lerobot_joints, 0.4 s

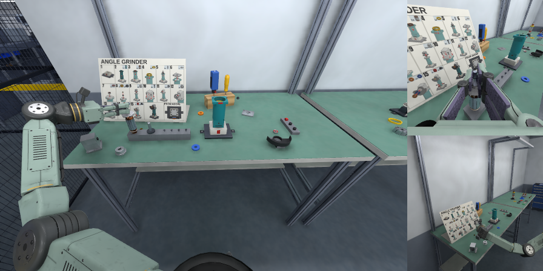R joints -82 78 50 58 56 80 60, 751 432 174, 79 -56 -26, -57 -82 0, 8. Torso joints 618. Base. Head 9 39. Camera 241 13 479, 77 12 -63, 15 -99 0
{"j1.pos": -82.0, "j2.pos": 78.0, "j3.pos": 50.2, "j4.pos": 58.3, "j5.pos": 56.0, "j6.pos": 79.8, "j7.pos": 60.2, "grip.pos": 7, "t1.pos": 617.9, "forward.pos": 0.0, "left.pos": 0.0, "turn_left.pos": 0.0, "pan.pos": 8.5, "tilt.pos": 38.9}

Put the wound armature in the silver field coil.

{"j1.pos": -81.1, "j2.pos": 81.8, "j3.pos": 49.0, "j4.pos": 56.7, "j5.pos": 55.2, "j6.pos": 80.5, "j7.pos": 57.9, "grip.pos": 0, "t1.pos": 618.0, "forward.pos": 0.0, "left.pos": 0.0, "turn_left.pos": 0.0, "pan.pos": 8.5, "tilt.pos": 38.9}
